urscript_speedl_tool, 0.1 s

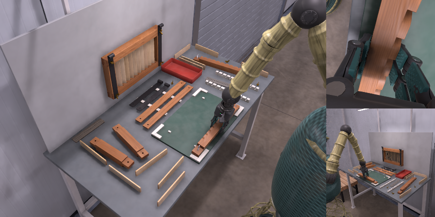R 286 1091 1015, -12 99 9, -78 -15 60, 40. Base. Camera 1127, 0 69 72, 100 0 0

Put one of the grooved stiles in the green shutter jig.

speedl(in_tool([0.003, -0.018, 0.003, 0.14, 0.01, 0.00]), a=5)
rq_move(187)
set_base([0.000, 0.000, 0.00])
